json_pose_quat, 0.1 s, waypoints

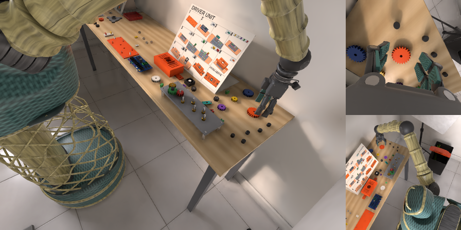R 774 -611 54, -2 1 -100, -83 -56 1, 75. Base. Camera 128 -789 568, 42 50 -75, 81 -58 7
{"arm": {"position": [0.774, -0.611, 0.054], "rotation": [0.002, 0.883, -0.468, -0.010], "gripper": 0.075}, "base": [0.000, 0.000, 0.000]}

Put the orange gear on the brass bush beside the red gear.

{"arm": {"position": [0.779, -0.614, 0.038], "rotation": [0.001, 0.879, -0.477, -0.004]}, "base": [0.000, 0.000, -0.001]}
